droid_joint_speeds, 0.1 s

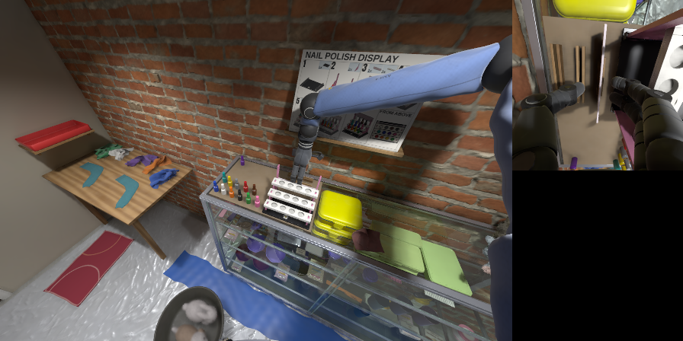R joints 113 34 -125 104 -65 15 1, 763 -214 1193, -4 1 -100, -91 42 4, 44, tips 0 -34 176, 15 33 178, -15 33 178. Torso joints 944. Base. Head 0 40. Camera 144 -7 1769, 76 0 -65, 0 -100 0

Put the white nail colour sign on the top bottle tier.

[-0.08, -0.02, 0.02, -0.02, -0.01, 0.04, 0.10, 0.77, 0.000, 0.085, -0.002, 0.000, -0.081, 0.001, 0.000, -0.093, -0.001, -0.001, 0.000, 0.000, 0.00, 0.00, 0.00]
